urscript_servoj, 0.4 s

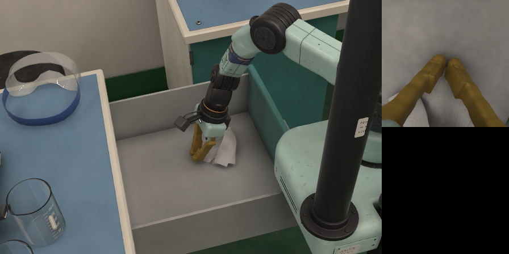R joints -36 67 86 48 23 -103, 320 273 17, -3 34 -94, 100 9 0, 2. Torso joints 580. Camera -449 408 889, 70 -11 -71, -23 -97 -7
servoj([-0.6344, 1.1738, 1.4995, 0.8379, 0.4064, -1.7941])
rq_move(250)
set_torso([0.580])

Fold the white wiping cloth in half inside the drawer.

servoj([-0.6387, 1.1867, 1.4700, 0.8005, 0.4079, -1.7068])
rq_move(239)
